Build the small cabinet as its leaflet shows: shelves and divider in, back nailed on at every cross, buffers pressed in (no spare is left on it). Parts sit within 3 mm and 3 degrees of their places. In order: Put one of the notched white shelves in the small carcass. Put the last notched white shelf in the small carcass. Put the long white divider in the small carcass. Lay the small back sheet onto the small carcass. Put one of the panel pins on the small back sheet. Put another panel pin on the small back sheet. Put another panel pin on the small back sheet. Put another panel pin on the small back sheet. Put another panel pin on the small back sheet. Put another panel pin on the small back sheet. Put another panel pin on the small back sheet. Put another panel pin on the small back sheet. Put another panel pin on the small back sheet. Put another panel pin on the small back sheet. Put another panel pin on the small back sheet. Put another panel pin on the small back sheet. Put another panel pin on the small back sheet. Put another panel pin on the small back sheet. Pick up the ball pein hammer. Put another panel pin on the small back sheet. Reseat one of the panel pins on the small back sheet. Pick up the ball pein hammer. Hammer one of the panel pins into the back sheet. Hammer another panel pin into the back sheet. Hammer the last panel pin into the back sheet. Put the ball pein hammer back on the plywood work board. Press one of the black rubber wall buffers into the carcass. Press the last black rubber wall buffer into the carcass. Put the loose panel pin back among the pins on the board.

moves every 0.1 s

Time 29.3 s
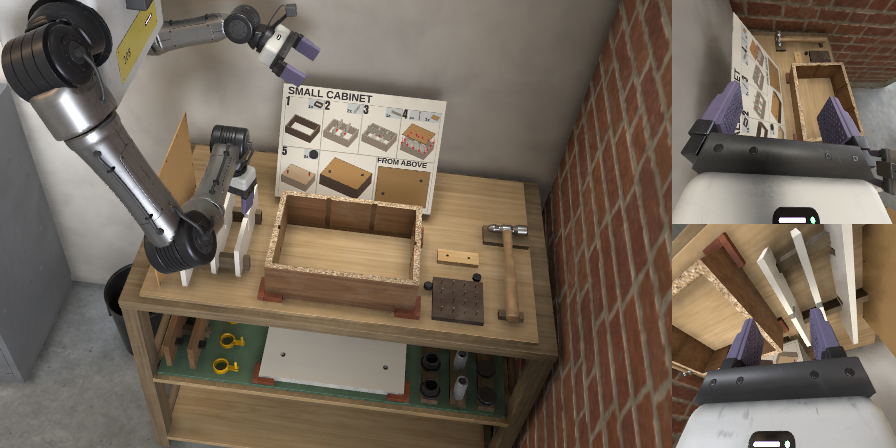C547 R455802548500600499407500536059e442745466 L496748608586544476470506405094e376744625

R509517526500483500494
R508517525501484500500
R508519524501484500495
R506526520500488500500
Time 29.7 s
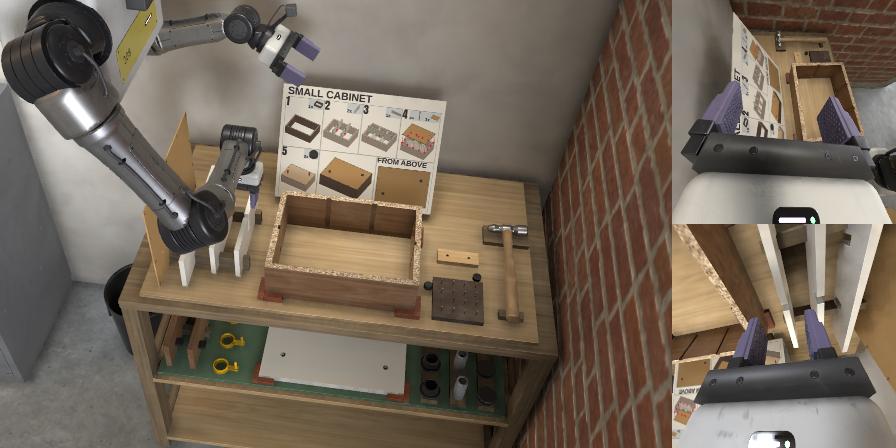C547 R459810558500600499401500514048e446744477 L496748608586544476470506405094e376744625

R504532516500494500494
R500530510
R500522505
R500511502
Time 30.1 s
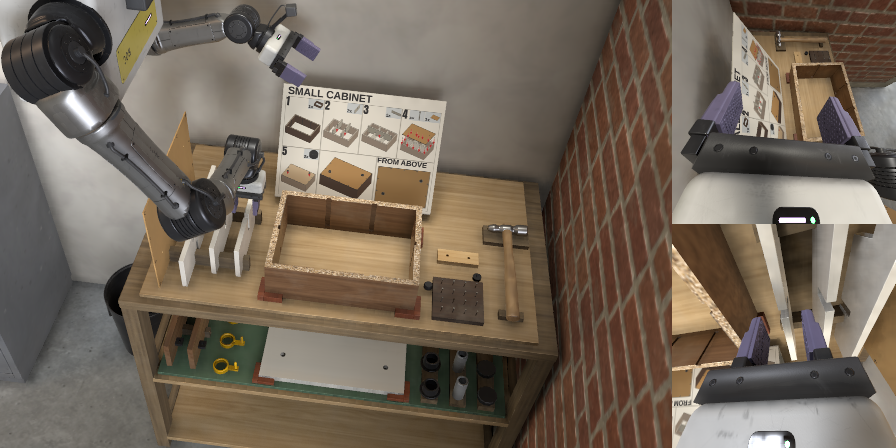C547 R459820561499600499401499511042e444745486 L495748608586544476470506405094e376744625

R500504501
hold
hold
R500505499500500500496
R500510499500499500492
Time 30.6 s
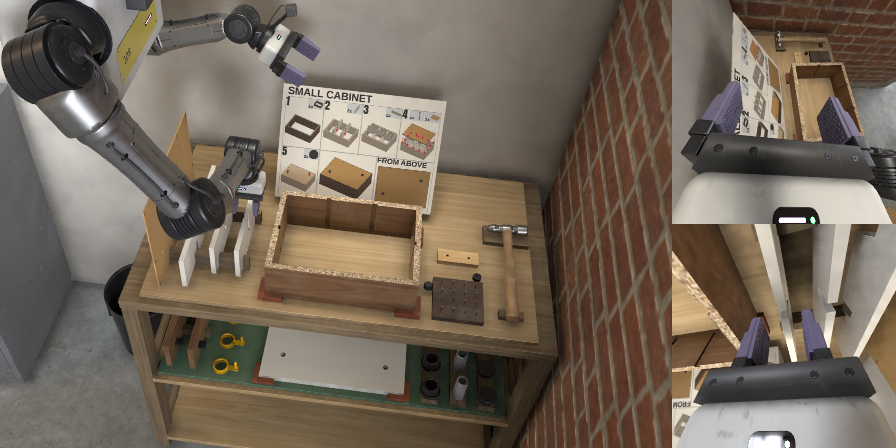C547 R459821562500600499401500511042e444745487 L496748608586544476470505405094e376744625

R500516500
R500520501500500500488
R500522501
R499521500500500500496
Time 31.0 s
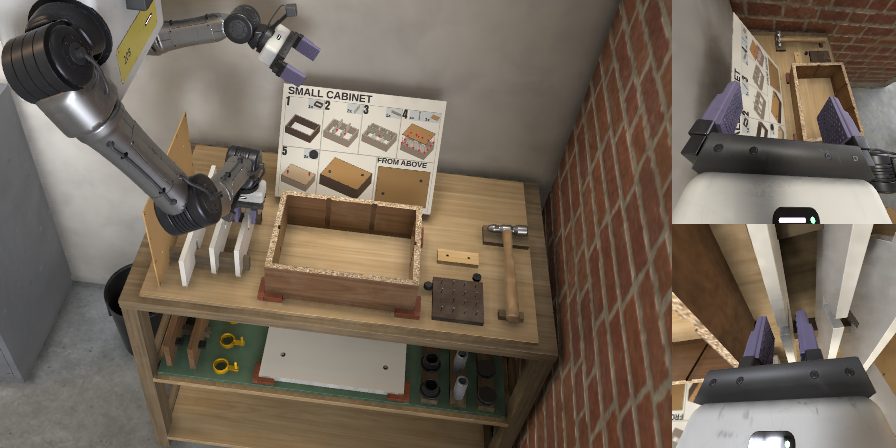C547 R459829562499600499401499511030e441746491 L496748608586544476470506405094e376744625

R500517500
R500512500
hold
R500502500
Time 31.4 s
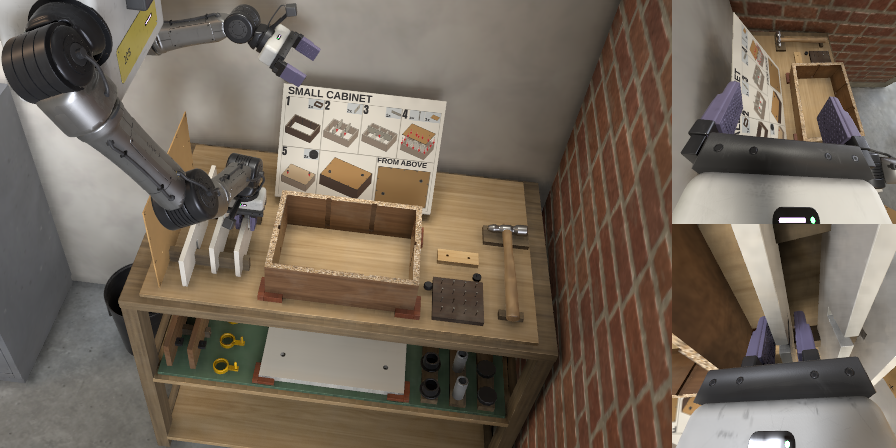C547 R459834562499600499401499510026e440747494 L496748608586544476470506405094e376744625

hold
hold
R500500500500500500491
hold
hold
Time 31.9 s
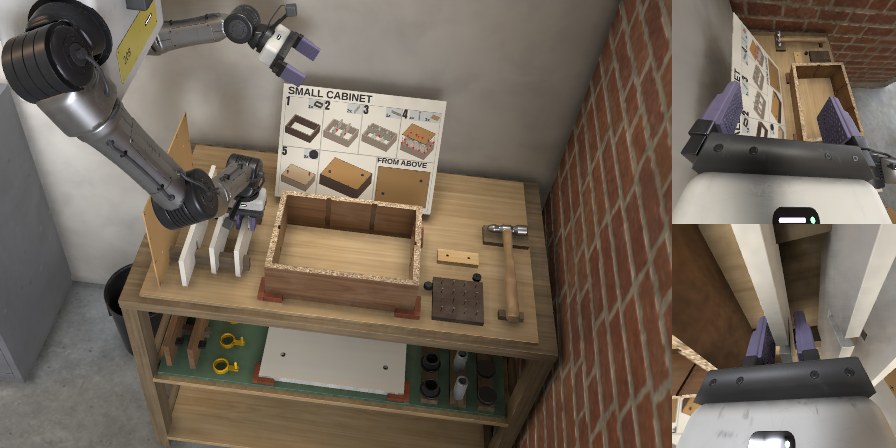C547 R459835562499600499401500510026e440746494 L496748608586544476470505405094e376744625

hold
hold
hold
R500500500500500500493
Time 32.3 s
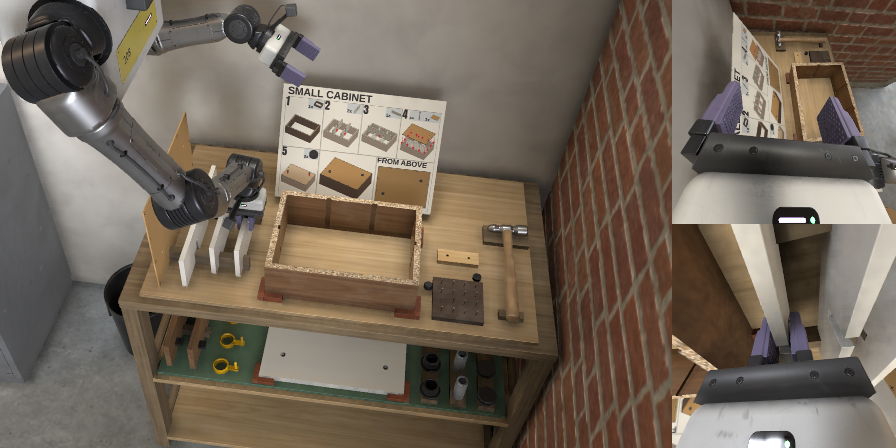C547 R459835562499600499401500510017e440746494 L496748608586544476470505405094e376744626

hold
R500500500500500500494
R500500500500500500494
R500500500500500500494
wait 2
R500493500e506498495
